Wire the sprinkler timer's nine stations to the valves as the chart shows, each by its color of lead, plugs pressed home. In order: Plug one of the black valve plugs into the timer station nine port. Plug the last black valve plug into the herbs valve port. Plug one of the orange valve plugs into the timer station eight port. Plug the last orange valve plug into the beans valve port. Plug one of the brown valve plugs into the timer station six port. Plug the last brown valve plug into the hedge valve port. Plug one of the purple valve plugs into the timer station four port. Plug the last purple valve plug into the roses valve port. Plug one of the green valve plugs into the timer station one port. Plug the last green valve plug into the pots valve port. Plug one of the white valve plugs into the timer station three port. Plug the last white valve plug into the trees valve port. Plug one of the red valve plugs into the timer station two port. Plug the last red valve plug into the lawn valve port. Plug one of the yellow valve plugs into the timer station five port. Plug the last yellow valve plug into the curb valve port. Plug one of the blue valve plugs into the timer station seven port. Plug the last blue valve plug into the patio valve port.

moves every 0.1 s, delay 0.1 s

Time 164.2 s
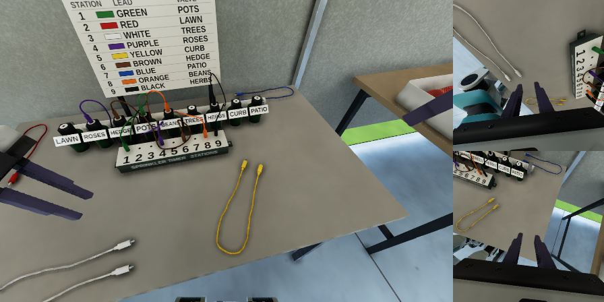C549 R592558321485594531590500543032e637527242 L428591288551586501500499600033e363539219 E500550

L501526476502479486500e528519429
L503531482502483489500e527511448
L506531489502489493500e519506469
L507528495501495497500e507502489
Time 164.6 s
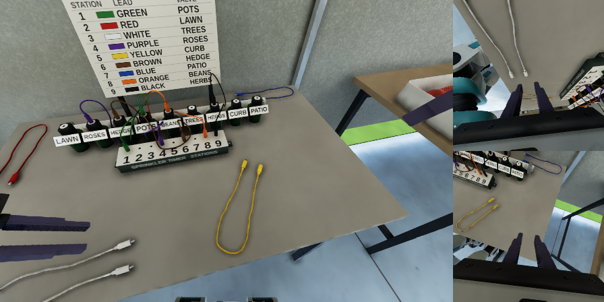C549 R592558321485594532590500543032e637527242 L429601278563575520470499595033e374547189 E500550

L506521500500498499500e500502500
L504514501
L503508501
hold
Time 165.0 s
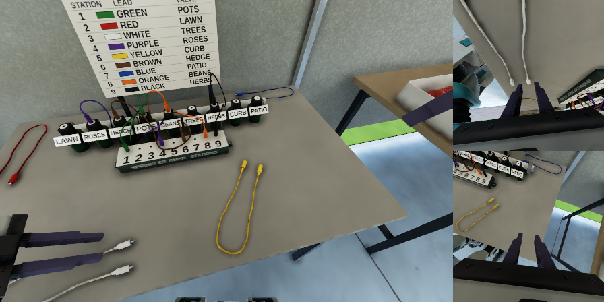C549 R592558321485594532590500543032e637527242 L432612276565571526462500593033e376549186 E500550

hold
L499500500
hold
L503503502500500500496
L509509504
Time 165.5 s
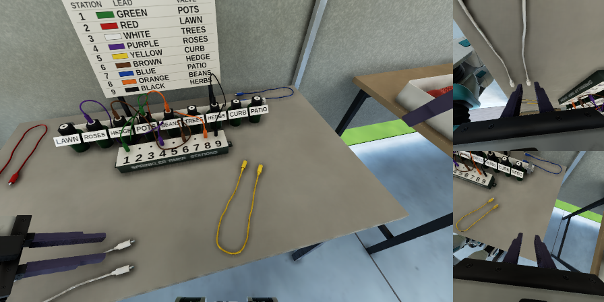C549 R592558321485594532590500543032e637527242 L433613276565571526462500593033e375548187 E500550

L512513506500500500494
L513514506e488492519
L512513504e488488520
L510510502e491490516
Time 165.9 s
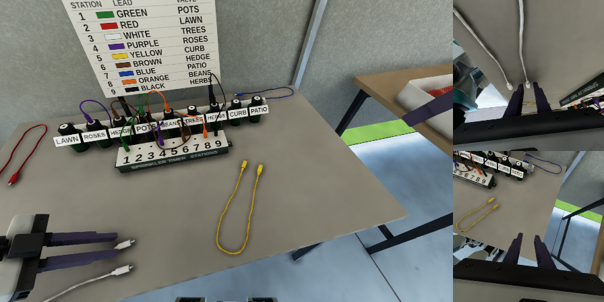C549 R592558321485594532590500543032e637527242 L436617278565571526463500593027e372547193 E500550

L506505501e495494508
hold
L502502500500500500474
hold
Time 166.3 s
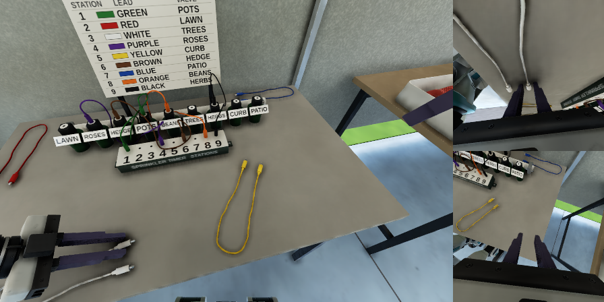C549 R592558321485594532590500543032e637527242 L440620279565571526463500593027e369544197 E500550

hold
hold
hold
hold
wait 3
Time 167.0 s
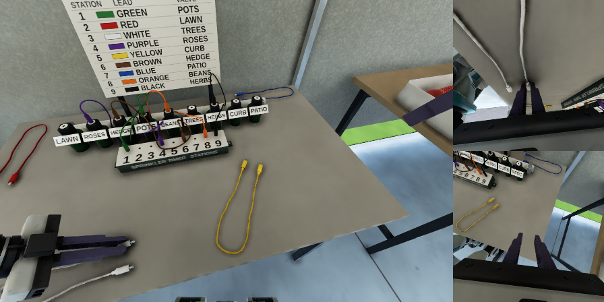C549 R592558321485594532590500543032e637527242 L440620279565571526463500593012e369544198 E500550

hold
hold
hold
L501498501
L501493502500501501500e498494505
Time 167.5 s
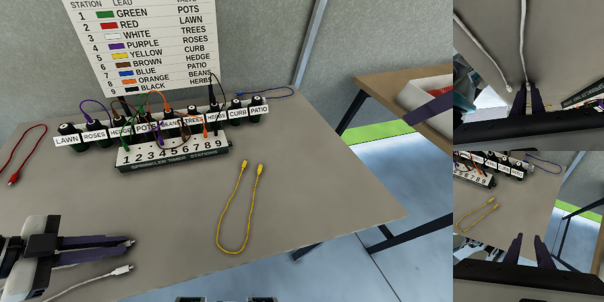C549 R592558321485594532590500543032e637527242 L440620279565571526463500593012e369544198 E500550

L501484504499504504500e494487513
L502477506498508507500e492490521
L502472510496514512500e488496536
L501469513496518516500
